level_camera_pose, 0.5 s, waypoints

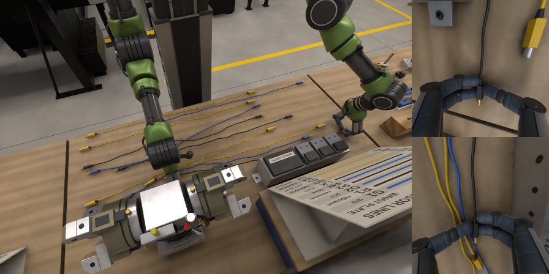R -124 688 268, 7 98 -20, 31 -21 -93, 6, tips 0 -20 127, 12 3 131, -12 3 132. L 580 690 477, 7 98 -21, -33 22 92, 5, tips 0 12 128, 12 -10 130, -12 -12 130. Base. Camera 691, -1 84 55, 100 1 0
R469672317507598480531479407006t500500500i500500500m500500500 L645672369507598479467522592005t500500500i500500500m500500500 B500500500

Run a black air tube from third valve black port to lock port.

R469670317508597479532478408003t500502501i500498498m500497497 L645670369507598479468522592000t500498500i500502499m500503499
